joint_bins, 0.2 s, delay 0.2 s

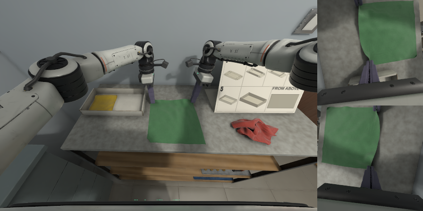R joints 99 19 -123 50 -53 80 -66, 573 -192 921, -18 12 -98, 98 -2 -18, 2. L joints 89 0 -100 37 -72 88 -55, 568 33 921, -17 -11 -98, -99 1 17, 2. Torso joints 390. Base. Head 0 49. Camera 148 0 1356, 66 0 -75, 0 -100 0

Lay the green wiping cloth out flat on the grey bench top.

128 129 129 128 128 126 127 59 128 128 128 129 127 126 129 59 128 128 128 128 128 128
